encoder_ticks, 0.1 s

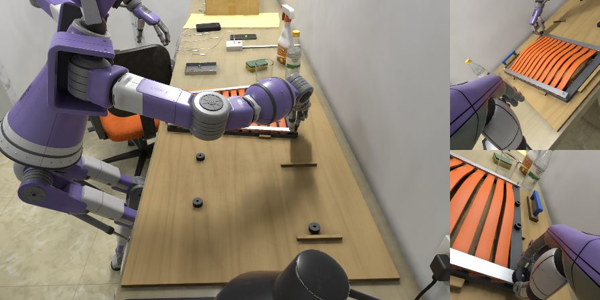R joints 104 36 -72 59 95 -57 -36, 672 -186 825, 0 1 -100, 64 77 1, 19, tips 16 30 124, 24 65 125, 6 64 125, -10 40 65. L joints 98 127 -62 135 123 -53 -30, 297 362 984, 0 1 -100, -83 56 0, 96, tips 15 12 123, 21 -106 124, 4 -106 125, -13 -107 122. Torso joints 348. Base. Camera 167 -1054 1479, 23 76 -61, 95 -31 -3
3226,2457,1234,2717,3127,1402,1637,19,16,30,124,24,65,125,6,64,125,-10,40,65,3164,3498,1342,3583,3452,1448,1703,96,15,12,123,21,-106,124,4,-106,125,-13,-107,122,348,0,0,2048

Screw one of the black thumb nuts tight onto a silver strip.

3230,2486,1200,2790,3052,1454,1813,2,17,55,115,22,51,121,6,51,120,-10,40,63,3164,3498,1342,3583,3451,1449,1704,96,15,12,123,21,-106,124,4,-106,125,-13,-107,122,349,0,0,2048
